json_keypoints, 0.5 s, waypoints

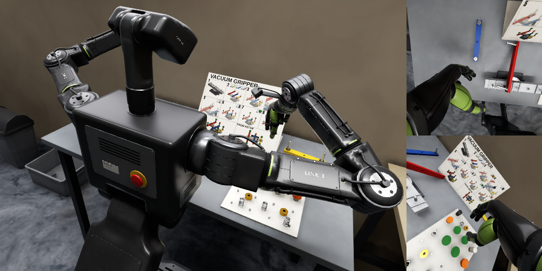R 367 -263 230, 0 0 -100, 93 37 0, 35, tips 15 22 124, 24 72 126, 6 72 126, -10 40 66, -22 39 59. L 387 269 257, -52 -58 -63, -51 -38 77, 76, tips 15 -1 125, 24 -94 125, 6 -92 126, -10 -40 66, -21 -39 60. Base. Camera -411 -358 660, 77 35 -53, 44 -89 6
{"right": {"points": [366.5, -262.4, 349.7, 341.4, -273.0, 229.6, 392.8, -252.5, 229.8], "thumb": [14.8, 21.8, 124.1], "index": [23.9, 72.1, 125.6], "middle": [6.2, 72.3, 125.5], "ring": [-9.7, 40.3, 65.9], "little": [-21.7, 39.1, 59.2]}, "left": {"points": [449.0, 339.0, 332.4, 362.5, 250.9, 294.1, 411.7, 287.4, 219.9], "thumb": [15.1, -1.4, 124.9], "index": [23.7, -93.7, 125.1], "middle": [6.1, -91.6, 125.6], "ring": [-10.0, -40.2, 66.4], "little": [-21.3, -39.4, 59.8]}, "base": [0.0, 0.0, 0.000]}

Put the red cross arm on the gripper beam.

{"right": {"points": [347.9, -359.7, 371.5, 316.9, -364.1, 251.4, 379.9, -355.3, 251.6], "thumb": [14.7, 16.7, 124.1], "index": [23.9, 76.6, 125.6], "middle": [6.2, 76.5, 125.5], "ring": [-9.7, 40.3, 66.1], "little": [-21.3, 39.2, 58.7]}, "left": {"points": [464.5, 312.7, 264.1, 396.2, 205.5, 256.4, 413.1, 234.1, 178.1], "thumb": [15.2, -4.7, 124.3], "index": [23.7, -88.4, 125.3], "middle": [6.1, -88.1, 125.5], "ring": [-10.0, -40.2, 65.4], "little": [-21.3, -38.4, 59.9]}}
